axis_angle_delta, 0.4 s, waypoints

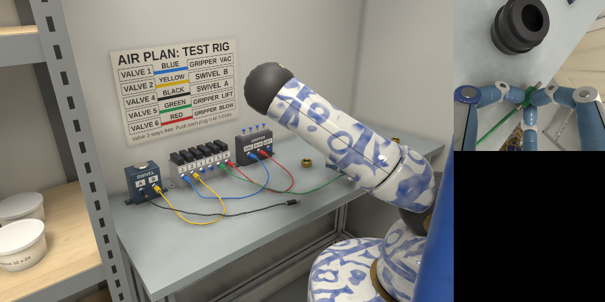R 467 -204 35, 3 -58 -82, -85 -44 29, 10, tips 0 -15 132, 8 5 130, -12 8 133. Base. Camera -224 462 532, 85 -32 -41, -37 -93 -5

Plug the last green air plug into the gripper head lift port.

position: 0.0 0.3 1.1; rotation: -0.62 0.32 -0.72 0.2; gripper: 0.0; thumb: 0.0 0.4 -0.3; index: 0.0 0.0 0.0; middle: 0.5 -0.7 -0.5
base: 0.0 0.0 0.0
